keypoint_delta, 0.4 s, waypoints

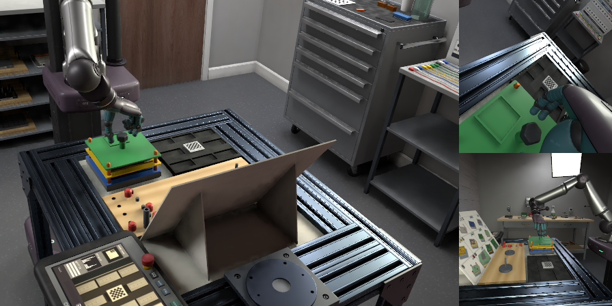R -230 680 1128, 0 100 -1, 68 0 74, 54, tips 15 12 124, 23 81 125, 6 82 125, -10 40 66, -22 39 60. Base. Camera 1643, 5 53 84, 100 -9 0

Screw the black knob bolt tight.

R500500498541501483456500522t500500500i500500500r500500499l500500500 B500500500
